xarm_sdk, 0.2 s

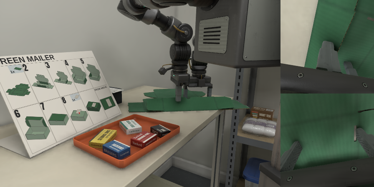R 559 -70 15, 1 0 -100, -8 -100 0, 108. L 494 58 50, 5 -1 -100, 100 -8 5, 0. Base. Camera -412 444 308, 95 -22 -23, -23 -97 -1
right.set_servo_cartesian([558.7, -70.3, 14.8, -180.0, -0.4, -4.6])
right.set_gripper_position(838)
left.set_servo_cartesian([493.8, 58.1, 50.1, 177.2, 0.5, 85.2])
left.set_gripper_position(0)
base.move(0.0, 0.0, 0.0)

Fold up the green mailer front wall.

right.set_servo_cartesian([558.6, -71.0, 2.7, -179.8, 0.0, -4.3])
right.set_gripper_position(850)
left.set_servo_cartesian([502.0, 59.2, 31.0, 175.9, 0.1, 85.7])
